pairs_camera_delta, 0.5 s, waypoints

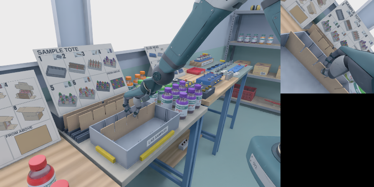R -35 82 728, -6 87 48, -80 -33 50, 13, tips 15 33 124, 21 61 125, 4 61 125. Base. Camera 412, 3 -93 -37

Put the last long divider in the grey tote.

position x=-1 y=-13 z=-4 grip=+1 thumb thumb_x=+0 thumb_y=+0 thumb_z=+0 index index_x=+0 index_y=+1 index_z=+0 middle middle_x=+0 middle_y=+0 middle_z=+0
